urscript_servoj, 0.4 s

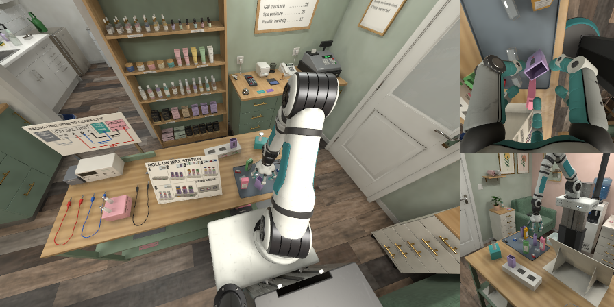R joints 21 35 130 0 16 -145, 414 -138 168, 0 0 -100, -56 83 0, 72, tips 0 -44 146, 43 -14 147, 26 36 146, -26 36 146, -43 -14 147. Torso joints 925. Base. Head -14 53. Camera 14 168 1003, 59 -15 -80, -25 -97 0
servoj([0.3738, 0.6085, 2.2609, -0.0012, 0.2750, -2.5377])
rq_move(138)
set_thumb([0.000, -0.044, 0.146])
set_index([0.043, -0.014, 0.147])
set_middle([0.026, 0.036, 0.146])
set_ring([-0.026, 0.036, 0.146])
set_little([-0.043, -0.014, 0.147])
set_torso([0.925])
set_base([0.000, 0.000, 0.0000])
set_head([-0.2490, 0.9202])

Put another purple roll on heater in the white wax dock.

servoj([0.3700, 0.6978, 2.2287, -0.0026, 0.2189, -2.5322])
rq_move(137)
set_middle([0.026, 0.036, 0.147])
set_ring([-0.025, 0.036, 0.147])
set_base([0.000, 0.000, -0.0001])
